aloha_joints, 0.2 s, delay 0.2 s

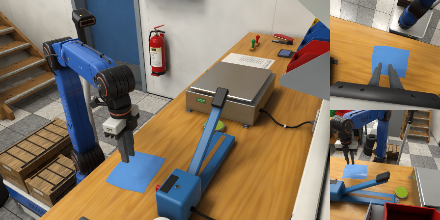R joints 22 -4 93 1 90 -28, 729 -251 948, 0 1 -100, -11 99 1, 24. Camera 1227 -770 1559, -47 71 -53, 85 52 -5
[0.380, -0.071, 1.631, 0.009, 1.579, -0.494, 0.19]

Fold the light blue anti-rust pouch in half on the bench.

[0.467, -0.021, 1.648, 0.003, 1.508, -0.590, 0.19]
